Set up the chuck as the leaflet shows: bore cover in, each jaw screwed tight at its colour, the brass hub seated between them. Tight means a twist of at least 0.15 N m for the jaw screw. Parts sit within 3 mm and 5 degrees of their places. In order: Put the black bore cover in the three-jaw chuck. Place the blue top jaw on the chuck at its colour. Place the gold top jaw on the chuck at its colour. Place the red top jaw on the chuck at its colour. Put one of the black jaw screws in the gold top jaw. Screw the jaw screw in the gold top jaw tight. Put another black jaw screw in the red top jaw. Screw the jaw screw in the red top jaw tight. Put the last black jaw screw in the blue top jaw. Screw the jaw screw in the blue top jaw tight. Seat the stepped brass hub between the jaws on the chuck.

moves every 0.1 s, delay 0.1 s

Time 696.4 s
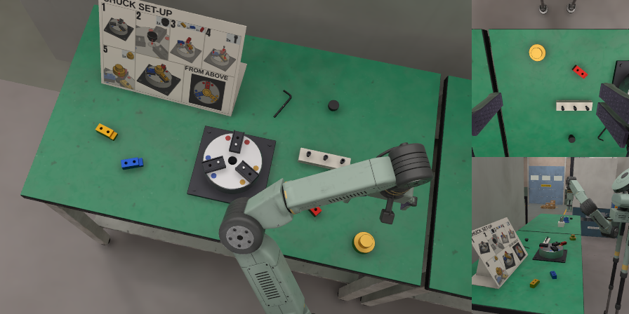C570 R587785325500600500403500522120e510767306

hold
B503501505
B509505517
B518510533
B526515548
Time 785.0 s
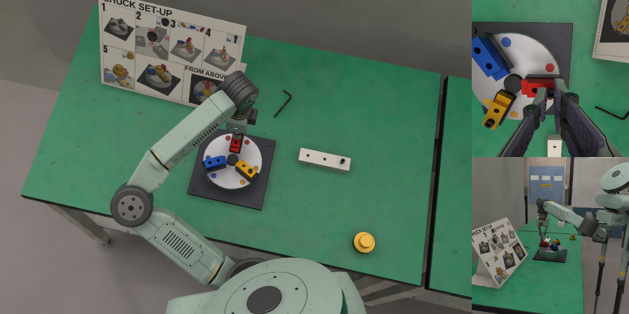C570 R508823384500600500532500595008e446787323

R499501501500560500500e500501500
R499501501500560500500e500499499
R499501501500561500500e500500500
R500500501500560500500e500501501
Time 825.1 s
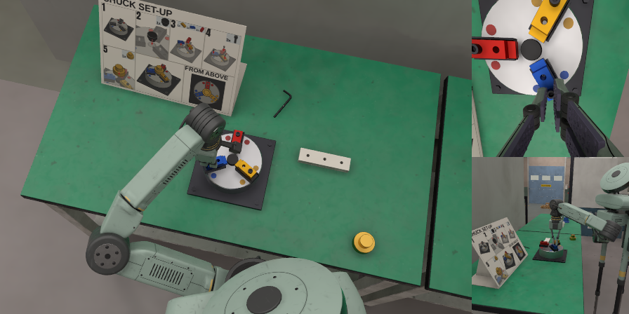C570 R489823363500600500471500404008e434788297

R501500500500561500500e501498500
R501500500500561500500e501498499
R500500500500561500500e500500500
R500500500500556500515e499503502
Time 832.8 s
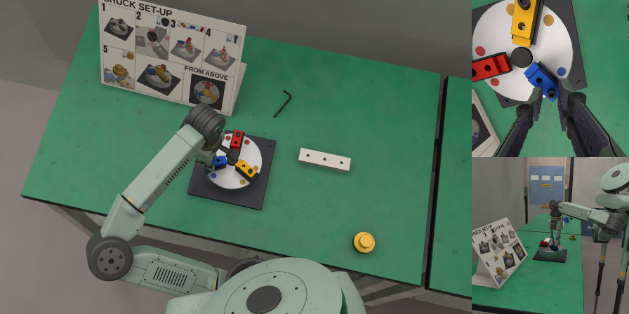C570 R489823363500600500462500407022e437780292

R499500500500439500500e499500499
R499500500500440500500e498503500
R499500499500440500500e500499498
R500500499500440500500e501498498
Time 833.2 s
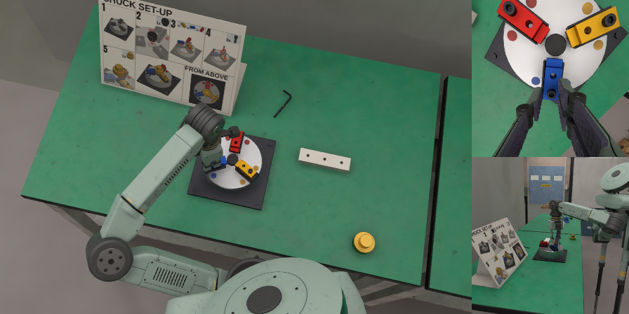C570 R489823363500600500549500413022e436780292

R500500499500440500500e500500499
R500500500500439500500e499503501
R500500500500439500500e501498499
R500500500500441500500e501497499
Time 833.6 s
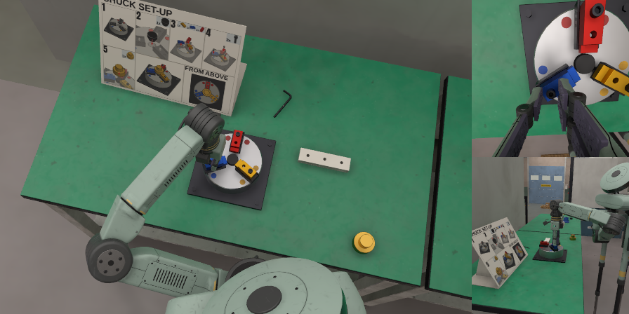C570 R488823363500600500599500484022e436780291

R500500499500440500500e501499500
R500500499500440500500e500502502
R501500499500439500500e501499500
R501500500500441500500e501498500
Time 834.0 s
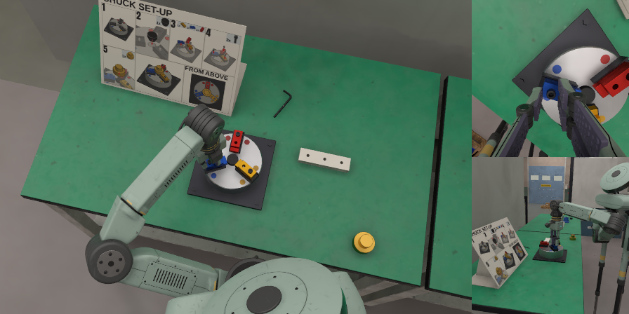C570 R488823363500600500575500566022e436779291

R500500500499441500500e500501502
R500500500499441500500e500501502
R501500500500439500500e502497499
R501500500500444500478e501498499
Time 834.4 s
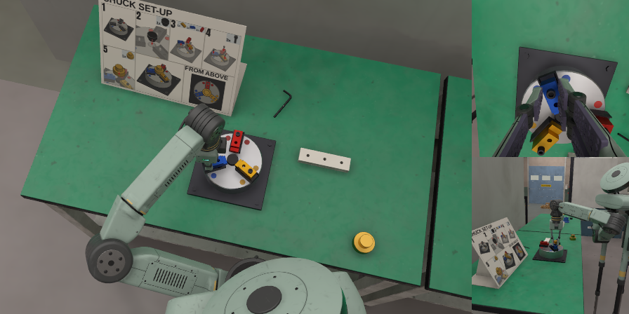C570 R489823363500600500496500600022e437779291

R501500500500465500500
R500500500e499501501
hold
R500500500500500500500
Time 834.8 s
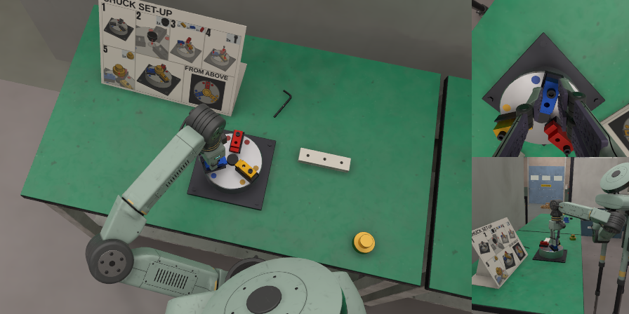C570 R489823363500600500446500584022e437778291

hold
hold
hold
hold
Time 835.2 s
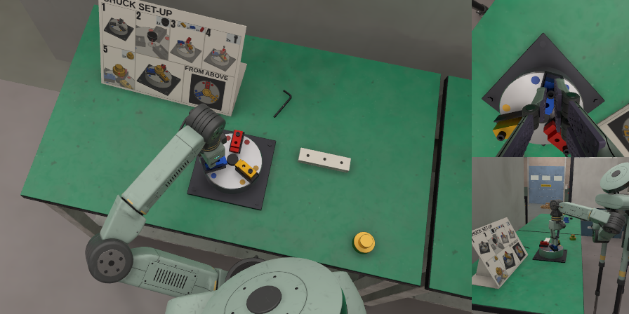C570 R489823363500600500445500584010e437779291

hold
hold
hold
R500500500500525500500
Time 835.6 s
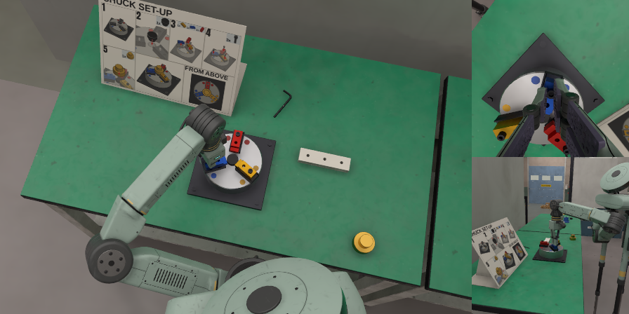C570 R489823363500600500445500584009e437778291

R500500500500550500500
R500500500500559499500
R500500500500560499500e495519510
R500500500500560500500e499505503
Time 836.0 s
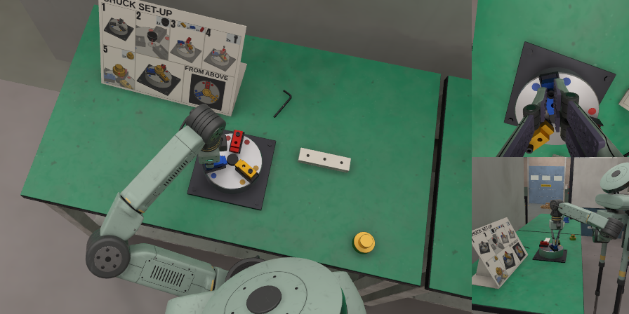C570 R489823363500600500500500600008e434787295

R500500500500561500500e500502502
R500500501500560500500e499503502
R500500501500560500500e500500500
R500500501500560500500e501496498
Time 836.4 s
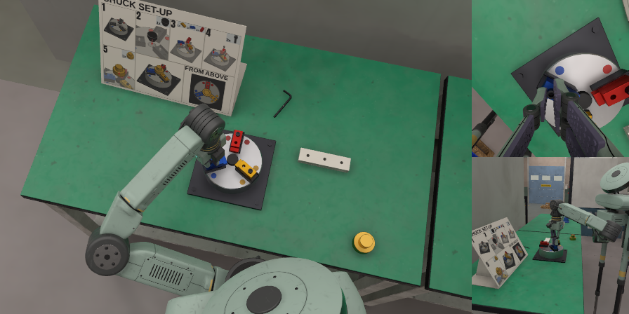C570 R488823363500600500578500563008e434789296

R500500501500561500500e501498500
R500500501500560500500e500501501
R500500501500560500500e500500500
R500500501500560500500e500499500
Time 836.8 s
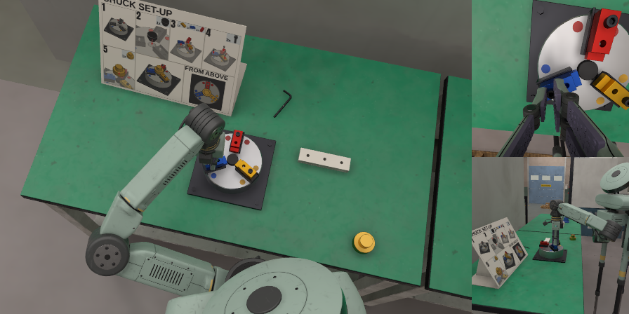C570 R488823363500600500598500479008e434788296

R500500501500561500500e500502503
R501500501500561500500e500501501
R501500501500559500500e501498500
R501500501500559500500e500500501
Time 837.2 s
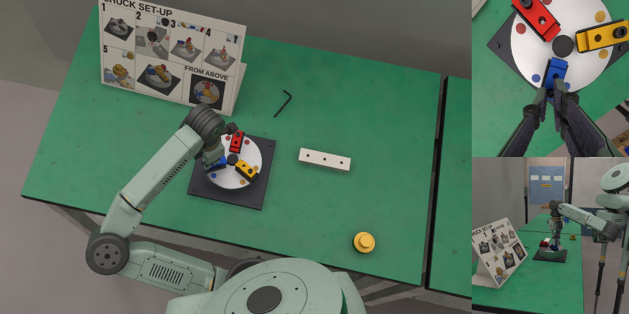C570 R489823363500600500545500411008e434788296

R501500501500561500500e499502501
R501500500500560500500e500500500
R501500500500559500500e500500500
R501500500500561500500e499502501
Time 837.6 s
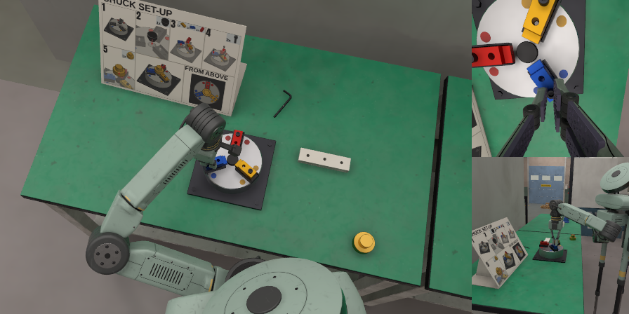C570 R489823363500600500460500408008e434789297

R501500500500560499500e500499499
R501500500500559499500e501495497
R501500500500556500515e500500500
R500500500500536500513
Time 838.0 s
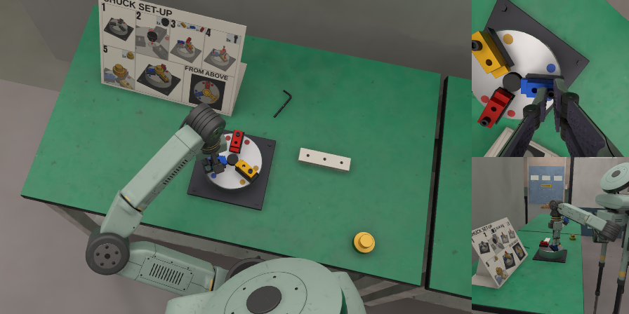C570 R489823363500600500404500474008e434788296

hold
hold
R500500500500496500500
R500500500500475500500
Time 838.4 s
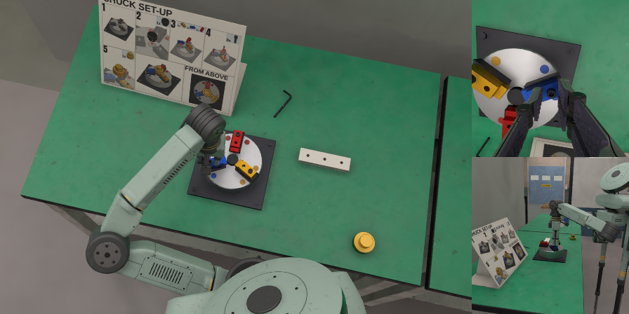C570 R489823363500600500400500505022e434790297

R500500500500453500500e507475485
R500500500500441500500
R500500501500441500500e505484491
R499500501500441500500e501497498
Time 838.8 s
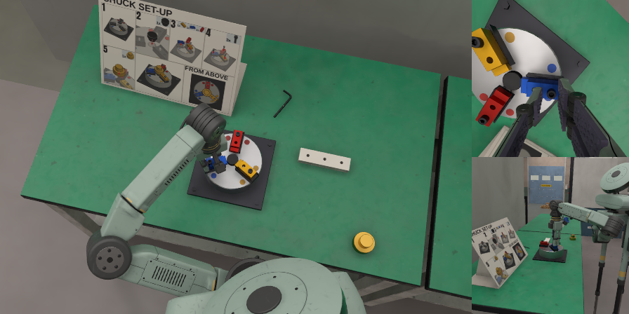C570 R489824363500600500414500450022e436781292

R499500500500440500500e500499498
R499500500500439500500e500499498
R500500500500439500500e499501500
R499500500500440500500e499502501
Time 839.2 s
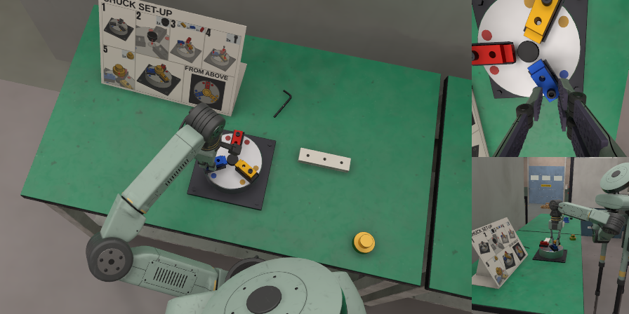C570 R489823363500600500484500401022e437779292

R499500500500441500500e499503501
R499500500500440500500e500500499
R500500500500439500500e501499499
R500500499500440501500e500499499
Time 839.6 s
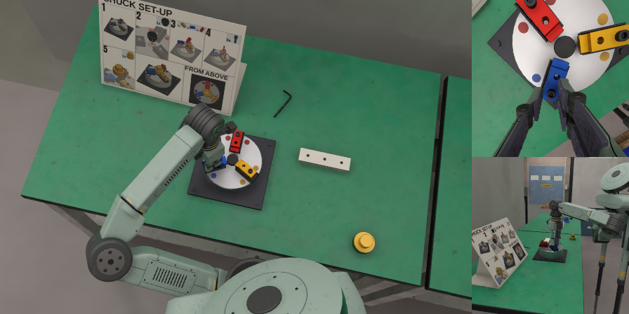C570 R488824363500600500567500426022e436780292

R500500499500439500500e501497498
R500500499500440500500e500498498
R500500499500439500500e500501500
R501500500500441500500e499502501
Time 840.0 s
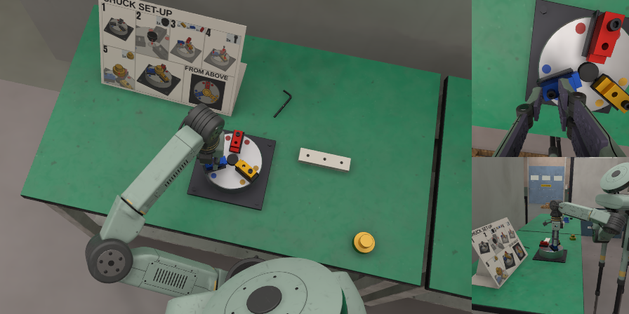C570 R488824363500600500600500506022e437779291

R500500500500441500500e499503502
R500500499500439500500e501499499
R501500499500439500500e502497499
R501500500500440500500e501498500
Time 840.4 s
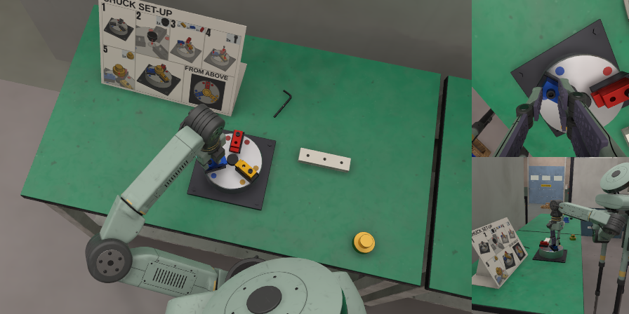C570 R488824363500600500559500581022e436780291

R501500500500440500500e501497500
R500500500500440500500e502495498
R500499500500443500478e500500501
R500500500500464500500e498505503
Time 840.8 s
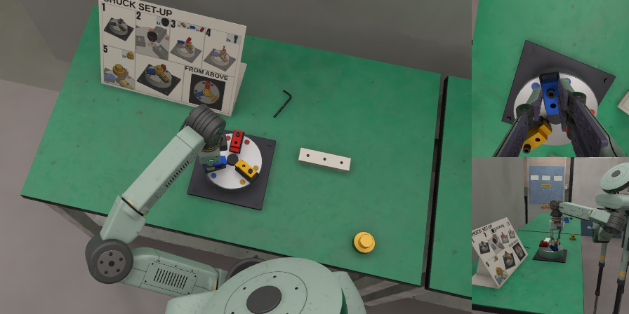C570 R489823363500600500474500597022e437778290

hold
hold
hold
hold
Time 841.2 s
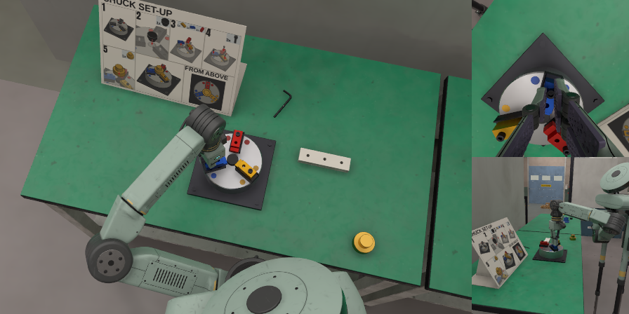C570 R489823363500600500445500584010e437779291

hold
hold
hold
hold
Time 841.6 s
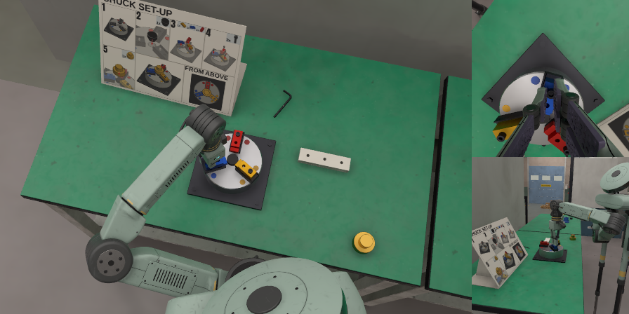C570 R489823363500600500446500584009e437779291

R500500500500524500500
R500500500500549500500
R500500500499559499500
R500500500499560499500e495518510
